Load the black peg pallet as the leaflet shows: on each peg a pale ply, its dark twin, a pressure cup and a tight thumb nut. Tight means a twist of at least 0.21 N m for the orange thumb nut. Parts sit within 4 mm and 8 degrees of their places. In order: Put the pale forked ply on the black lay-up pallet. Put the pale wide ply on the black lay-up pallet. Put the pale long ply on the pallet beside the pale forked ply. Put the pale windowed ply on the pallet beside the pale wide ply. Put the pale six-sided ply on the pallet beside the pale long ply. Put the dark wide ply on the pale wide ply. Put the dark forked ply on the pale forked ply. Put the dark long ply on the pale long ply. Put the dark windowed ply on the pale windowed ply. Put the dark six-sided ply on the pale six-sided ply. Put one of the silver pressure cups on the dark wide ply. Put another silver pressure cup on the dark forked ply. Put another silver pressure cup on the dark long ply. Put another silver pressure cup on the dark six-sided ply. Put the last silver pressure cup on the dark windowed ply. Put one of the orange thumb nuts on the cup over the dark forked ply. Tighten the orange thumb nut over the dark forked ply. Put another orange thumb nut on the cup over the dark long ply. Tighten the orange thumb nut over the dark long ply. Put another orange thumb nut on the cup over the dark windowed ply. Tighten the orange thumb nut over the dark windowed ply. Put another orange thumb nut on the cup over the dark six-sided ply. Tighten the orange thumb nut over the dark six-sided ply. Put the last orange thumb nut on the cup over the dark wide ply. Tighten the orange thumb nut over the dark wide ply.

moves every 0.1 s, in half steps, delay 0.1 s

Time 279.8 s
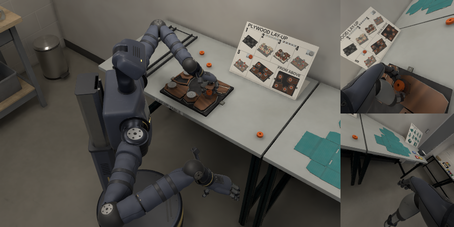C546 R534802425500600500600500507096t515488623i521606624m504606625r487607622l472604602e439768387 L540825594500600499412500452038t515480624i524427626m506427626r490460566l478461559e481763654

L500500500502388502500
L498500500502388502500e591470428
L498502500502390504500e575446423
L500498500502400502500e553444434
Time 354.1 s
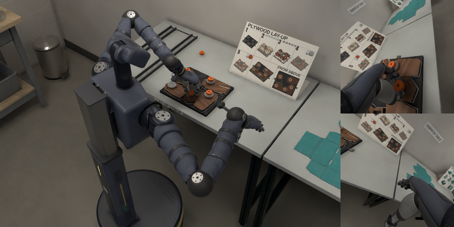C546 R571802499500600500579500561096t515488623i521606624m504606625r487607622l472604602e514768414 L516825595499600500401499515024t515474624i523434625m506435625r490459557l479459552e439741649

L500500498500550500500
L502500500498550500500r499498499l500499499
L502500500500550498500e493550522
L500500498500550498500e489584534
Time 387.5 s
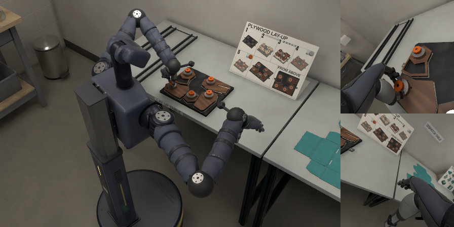C546 R571802499500600500579500561096t515488623i521606624m504606625r487607622l472604602e514768414 L490825617500600500509500400025t516474624i524435625m506435624r489457556l478458551e447737643

L500500500500608500500t500487497e421492533
L500500500498610500500t500485497i499508498m500505499
L500500500498610500500t501484496i498509497m500506498e374538555
L500502500500608500500t501483495i498510497
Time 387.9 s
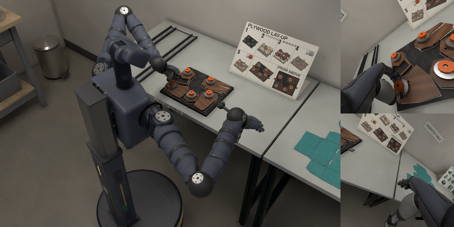C546 R571802499500600500579500561096t515488623i521606624m504606625r487607622l472604602e514768414 L490825617499600499433499426025t515474624i524435625m506434625r489457556l478458551e426739652

L500502500500602500500
L498500500500596500500e400516510
L500500500500582498500
L500500500500564498500
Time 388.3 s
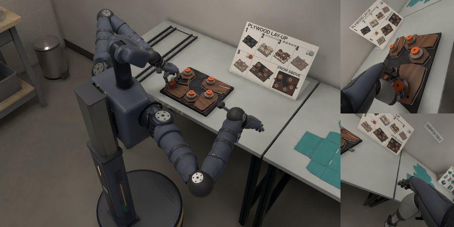C546 R571802499500600500579500561096t515488623i521606624m504606625r487607622l472604602e514767414 L490825616499600500401499489024t515474624i523435625m506435625r489457556l478458551e405744656

L498500500498552500500e482482491
L498502500498550500500t500487497i499509498
R500500498 L500500500500550500500t500490498i499508498m500504499e500494496
L500500500502550500500t500488497m500505499e494530510
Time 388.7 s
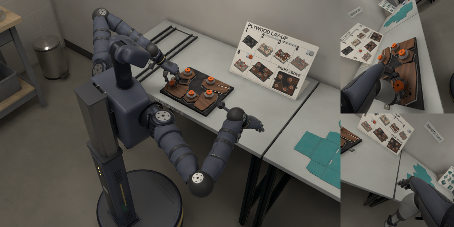C546 R571802499500600500579500561096t515488623i521606624m504606625r487607622l472604602e514768414 L490825616500600500404500528025t515474624i523435625m506435625r489457556l478458551e402741654

L500500500500550500500t500489497m500504499e489558520
L500500502500550500500t500488497i499507498e493566520
L500500500500552500500e503564518
L500500500500566500500t500487497i499508498m500505498e517570517
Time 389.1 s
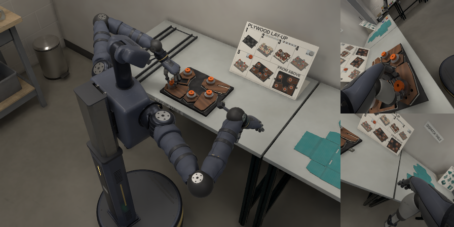C546 R571802499500600500579500561096t515488623i521606624m504606625r487607622l472604602e514767414 L490825616500600500422499562025t515474624i523435625m506435625r489457556l478458551e401754658

L498502502500586500500m500504498e539564514
L498502502500598500500
L500502500500606500500t500486496i499509497m500506498
L500502500500610500500t501485496i498510497e598506494
